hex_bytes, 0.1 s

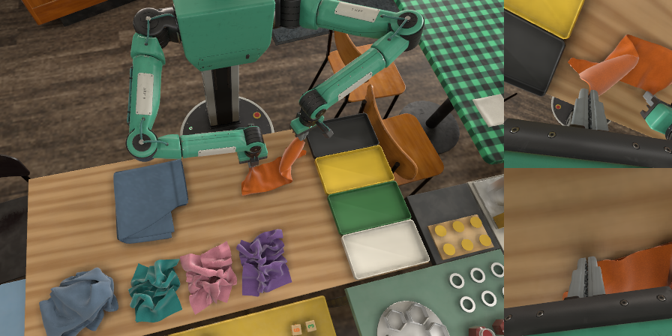R 40 1267 586, 1 100 0, 97 0 24, 2. L 226 1120 635, -1 100 0, -86 -1 -50, 2. Base. Camera 1293, 3 91 41, 100 -3 0

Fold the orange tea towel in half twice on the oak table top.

7FD7B8761800800800FFF8078007F37FF7FE7D3FA9800800800
